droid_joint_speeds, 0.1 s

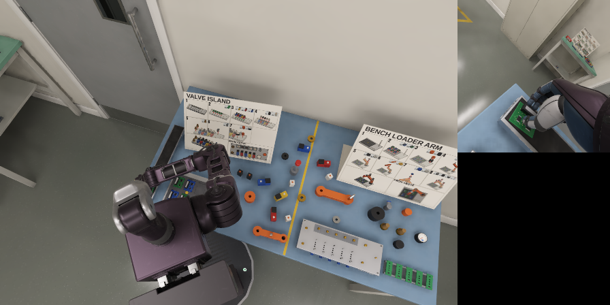R joints 48 15 -94 96 28 -53 38, 376 112 861, -4 -6 -100, 57 82 -7, 19, tips 13 23 105, 20 55 106, 5 55 105, -8 33 55, -17 32 50. Torso joints 801. Base. Camera -117 -133 2076, 39 -13 -91, -38 -93 -3

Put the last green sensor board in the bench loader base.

[0.00, 0.00, 0.00, 0.00, 0.00, 0.00, 0.00, 0.91, 0.001, 0.011, 0.001, 0.001, -0.018, 0.001, 0.000, -0.016, -0.007, 0.000, 0.000, 0.000, 0.000, 0.000, 0.000, 0.000, 0.000, 0.000, 0.00]
